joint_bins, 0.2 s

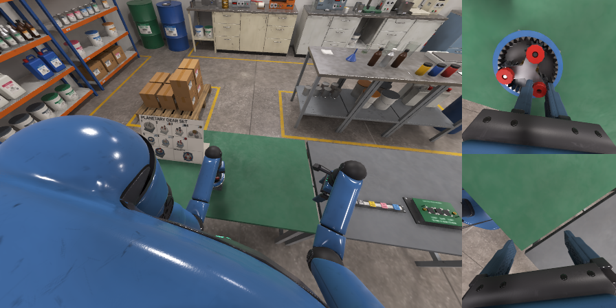R joints -4 21 94 3 -112 97, 561 -170 210, 6 6 -100, 100 -2 6, 94. L joints 19 -2 105 0 -104 -161, 407 328 108, 0 0 -100, 61 -79 0, 26. Torso joints 811. Base. Camera 93 39 907, 50 31 -81, 53 -85 0

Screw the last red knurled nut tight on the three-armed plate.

128 128 128 128 128 128 255 128 128 128 128 128 126 111 128 128 128 128
